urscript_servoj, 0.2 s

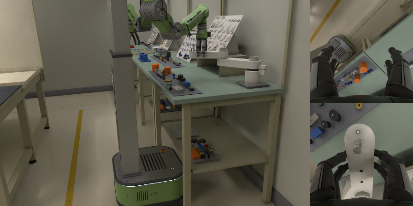R joints -35 -13 51 76 115 153 88, 395 19 955, -1 -1 -100, 48 88 -1, 50, tips 18 -34 146, 18 32 146, -18 33 146, -18 -34 147. L joints 100 -31 73 72 115 154 -118, 20 537 990, 0 0 -100, 68 73 0, 126, tips 18 74 147, 18 -74 147, -18 -74 147, -18 74 147. Torso joints 803. Base. Camera -246 -1627 1196, 18 93 -30, 98 -21 -4
servoj([-0.6067, -0.2254, 0.8860, 1.3280, 2.0078, 2.6753, 1.5429]) # right
rq_move(155) # right
set_thumb([0.018, -0.034, 0.146]) # right
set_index([0.018, 0.032, 0.146]) # right
set_middle([-0.018, 0.033, 0.146]) # right
set_ring([-0.018, -0.034, 0.147]) # right
servoj([1.7445, -0.5369, 1.2797, 1.2625, 2.0084, 2.6861, -2.0633]) # left
rq_move(0) # left
set_thumb([0.018, 0.074, 0.147]) # left
set_index([0.018, -0.074, 0.147]) # left
set_middle([-0.018, -0.074, 0.147]) # left
set_ring([-0.018, 0.074, 0.147]) # left
set_torso([0.803])
set_base([0.000, 0.000, 0.0000])

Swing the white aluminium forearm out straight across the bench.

servoj([-0.6304, -0.0420, 0.7265, 1.3138, 2.0326, 2.6597, 1.8412]) # right
rq_move(185) # right
set_thumb([0.018, -0.004, 0.137]) # right
set_index([0.018, -0.005, 0.132]) # right
set_middle([-0.018, -0.006, 0.131]) # right
set_ring([-0.018, 0.008, 0.130]) # right
servoj([1.7418, -0.5327, 1.2769, 1.2595, 2.0077, 2.6856, -2.0608]) # left
set_base([0.000, 0.000, 0.0001])
